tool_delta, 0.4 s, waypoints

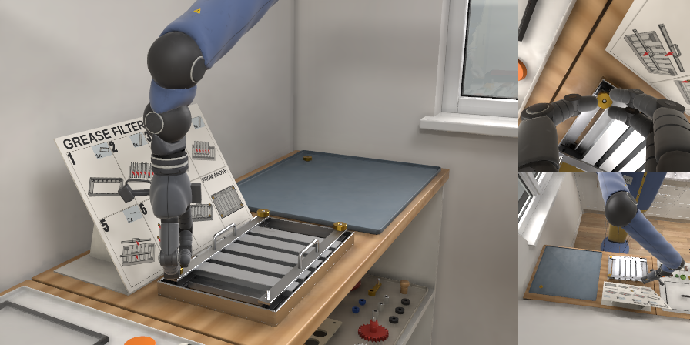R -149 439 925, 0 100 0, -3 0 100, 15, tips 0 -20 158, 15 18 161, -15 17 160. Base. Camera 488, 0 28 96, 100 1 0

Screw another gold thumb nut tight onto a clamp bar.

R501501499500500596486t500506497i500493497m500495497 B500500500
